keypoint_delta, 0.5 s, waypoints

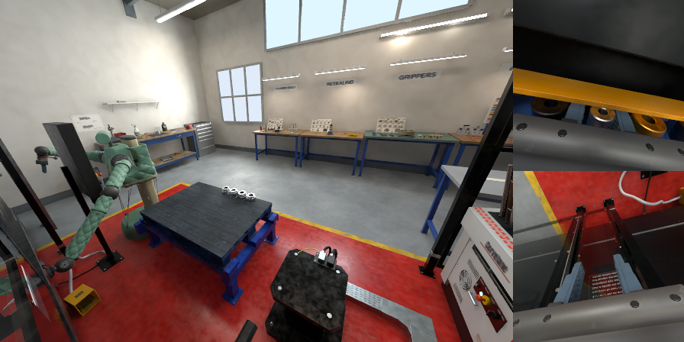R -2156 549 1578, -14 97 -22, 85 0 -53, 46. L -1363 877 588, -56 -4 -83, -83 0 56, 31. Base. Camera 1537, -2 39 92, 100 5 0

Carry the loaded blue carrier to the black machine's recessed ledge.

R500500501499500499499500499 L501503500497503502504503497 B500500500
